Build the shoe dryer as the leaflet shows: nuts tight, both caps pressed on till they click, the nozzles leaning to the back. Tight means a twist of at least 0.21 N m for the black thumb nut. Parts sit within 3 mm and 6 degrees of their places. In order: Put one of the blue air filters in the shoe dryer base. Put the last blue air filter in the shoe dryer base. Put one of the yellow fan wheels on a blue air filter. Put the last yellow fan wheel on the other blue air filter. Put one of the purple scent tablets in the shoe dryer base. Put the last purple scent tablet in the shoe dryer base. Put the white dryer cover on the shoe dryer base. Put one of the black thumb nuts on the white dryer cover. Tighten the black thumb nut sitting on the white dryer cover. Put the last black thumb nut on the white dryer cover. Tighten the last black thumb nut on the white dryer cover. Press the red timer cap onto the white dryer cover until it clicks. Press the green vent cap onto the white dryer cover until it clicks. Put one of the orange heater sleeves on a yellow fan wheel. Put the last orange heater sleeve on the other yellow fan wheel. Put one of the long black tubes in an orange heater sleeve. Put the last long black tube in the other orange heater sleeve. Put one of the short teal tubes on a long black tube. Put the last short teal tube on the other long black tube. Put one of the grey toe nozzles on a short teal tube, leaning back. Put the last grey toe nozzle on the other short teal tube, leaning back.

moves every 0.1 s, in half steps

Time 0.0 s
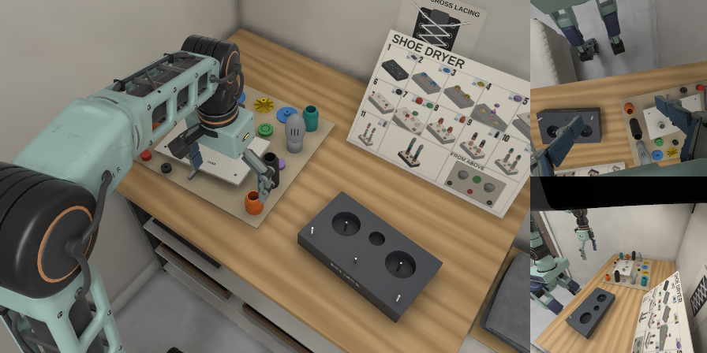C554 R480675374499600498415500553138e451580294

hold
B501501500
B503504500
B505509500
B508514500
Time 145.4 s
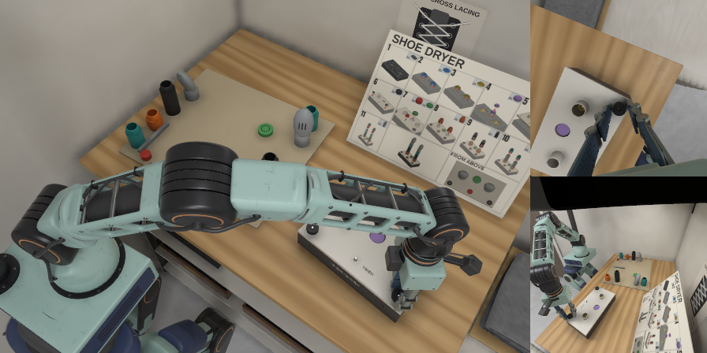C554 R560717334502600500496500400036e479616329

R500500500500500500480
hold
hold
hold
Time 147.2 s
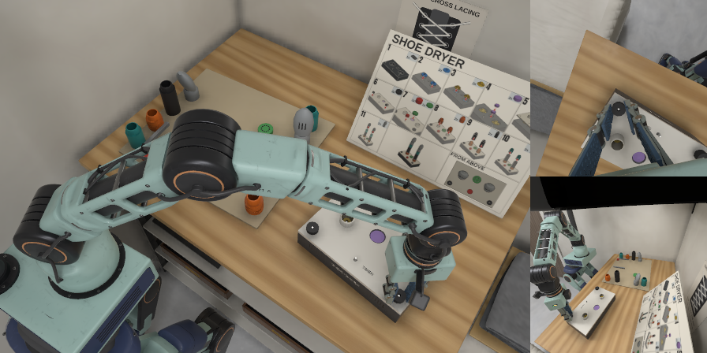C554 R560717334500600498400500507027e479614339

R501500503500610500500
R501500503500612500500
R503500503500610500500
R503500503500608500500
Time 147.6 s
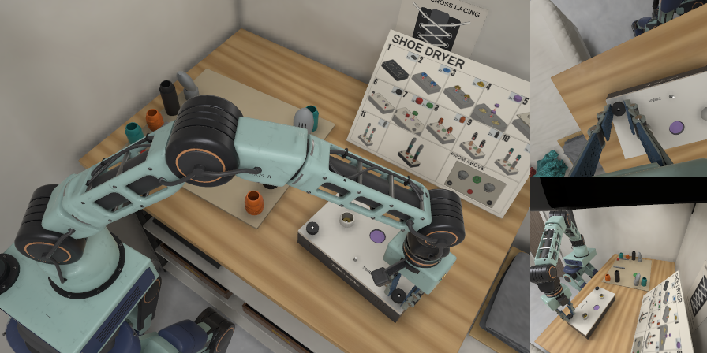C554 R560717334499600499440500580027e480614345

R503500503500608500500
R501500503500610500500
R501500503500610500500
R501500503500608500500
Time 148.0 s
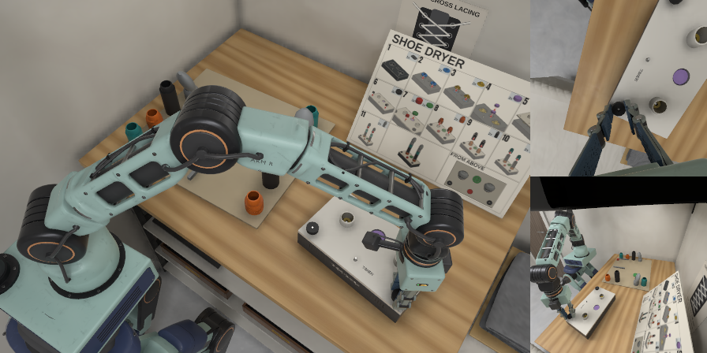C554 R560717335498600500508500600027e480615351

R501500503500608500500
R501500503500610500500
R501500503500610500500
R501500503500608500500
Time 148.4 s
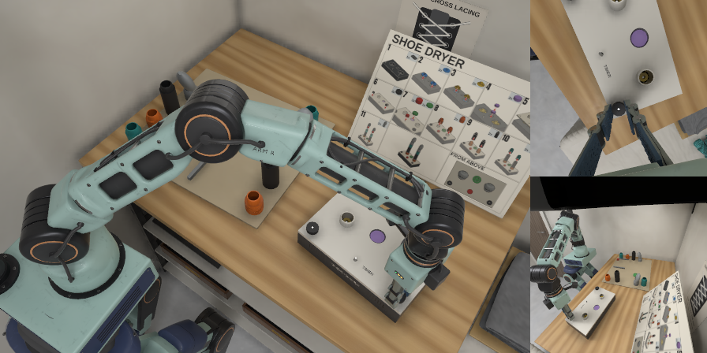C554 R560717334499600502585500552027e481617357

R501500503500608500500
R501498503500610500500
R501498503500608500500
R501498503498608499500
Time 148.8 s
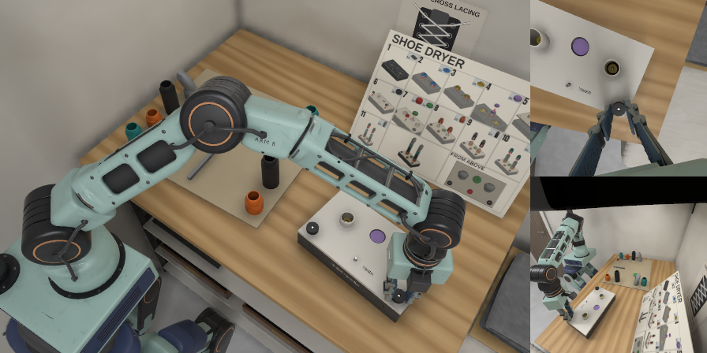C554 R561718334500600502596500473027e482619362

R499498502500610500500
R499498504500610500500e504518531
R501498503500608500500
R501498503500608500500
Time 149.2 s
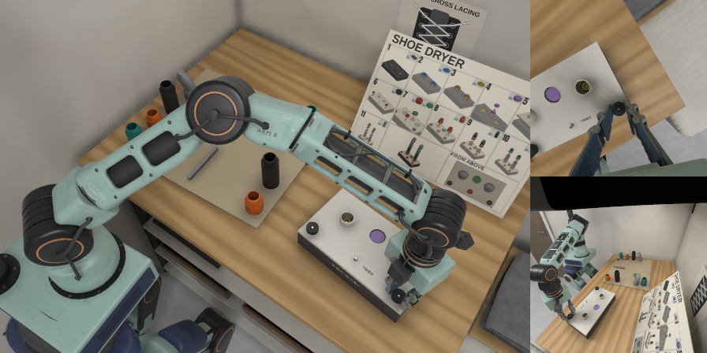C554 R560718334502600501553500415027e483623368

R501498503500610500500
R501498503500604500500
R501498503500574500500
R501498504500544500515
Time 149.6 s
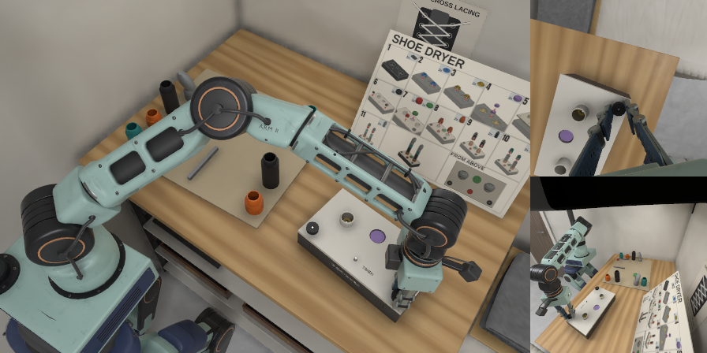C554 R560718334502600500480500402027e484626372

R501498504500520500509
hold
R500500500500500500500
hold
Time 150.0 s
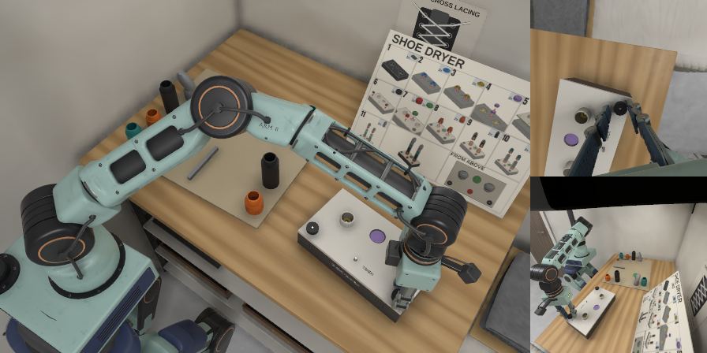C554 R560717335502600500475500403036e484626373

hold
hold
R499500497500488500500
R501500498500468500500
R500500500500436500500
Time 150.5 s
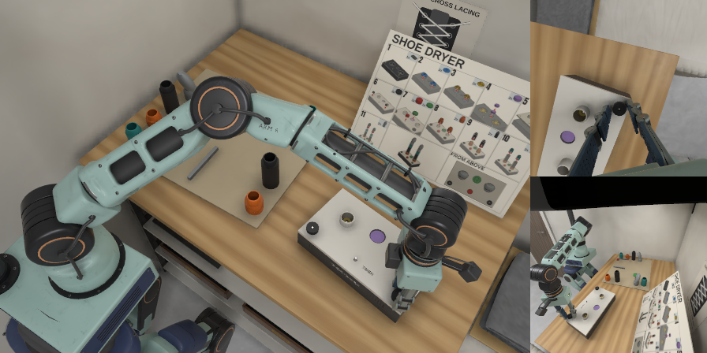C554 R560717334502600500486501401036e484626372

R500500500500406500500
R500498500500394500500
R500498500500390500500
R500500500500390500500
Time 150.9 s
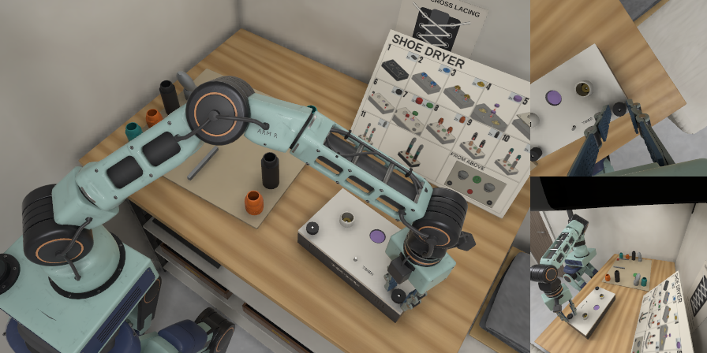C554 R561717335501600502558500419036e483622367

R500500500500390500500
R500500500500390500500e497488484
R500500500500394500500
R500502500500392500500
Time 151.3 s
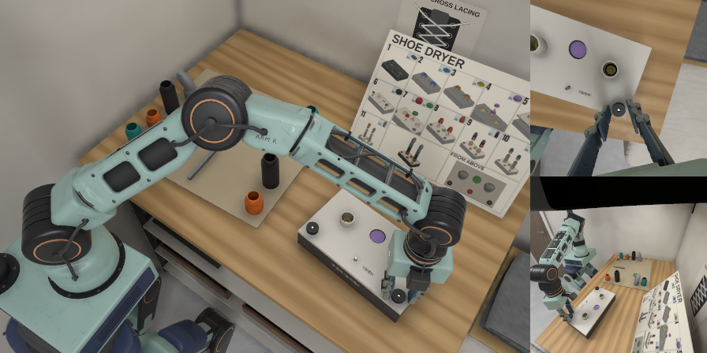C554 R561717335500600502599500489036e482619363

R498500499500392500500
R498500499500390500500
R500500500500390500500
R500500500500390500500
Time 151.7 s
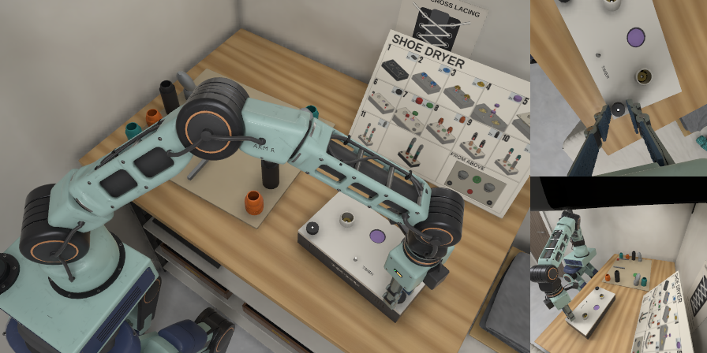C554 R561718335499600501575500566036e481617357

R500498500500390500500
R500500500500390500500
R501500498500392500500
R500498500500392500500
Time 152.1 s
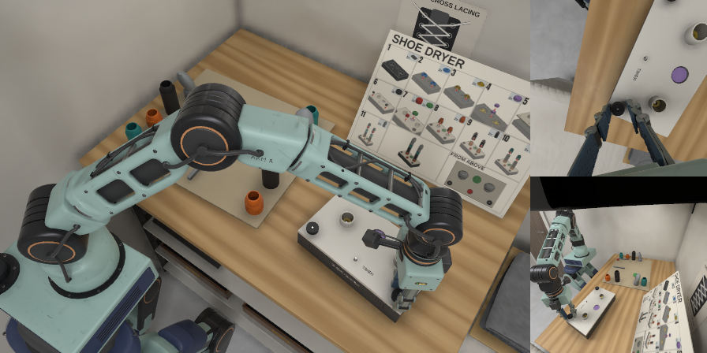C554 R560718335498600499501501600036e480615351

R500500500500392500500
R500502500500392500500
R500500500500392500500
R500500500500392500500
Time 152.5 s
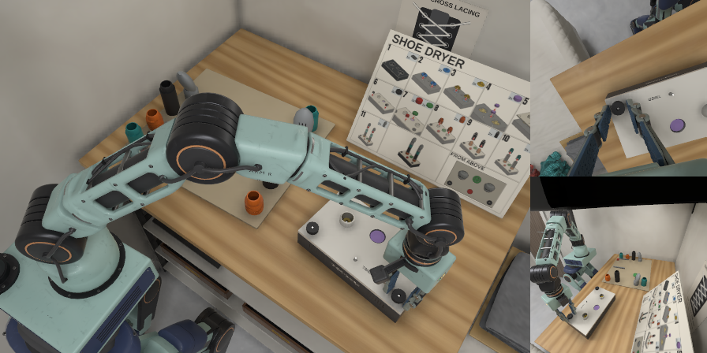C554 R560718335499600498427501568036e480614345

R500500500500392500500
R500500500500390500500
R500498500500392500500
R500500500500394500500
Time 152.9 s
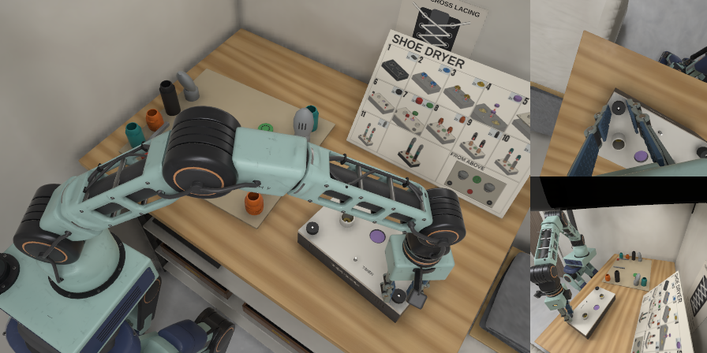C554 R560717335501600498400501502036e479614339

R500502500500392500500
R502500501500390500500
R502500501500390500500
R500500500500392500500
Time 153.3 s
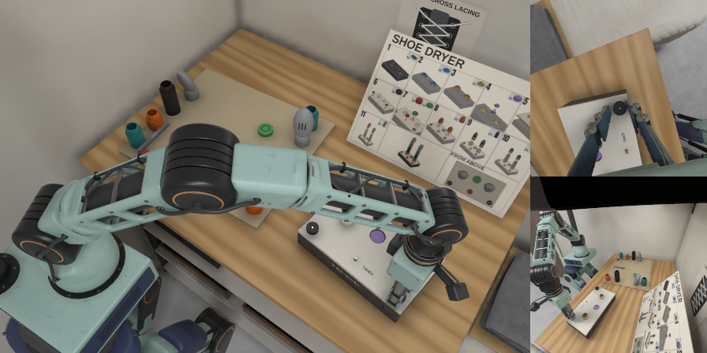C554 R560717335502600499440500420036e479615333

R498500499500398500500
R498498499500426500500
R500500500500458500500
R500500500500480500500
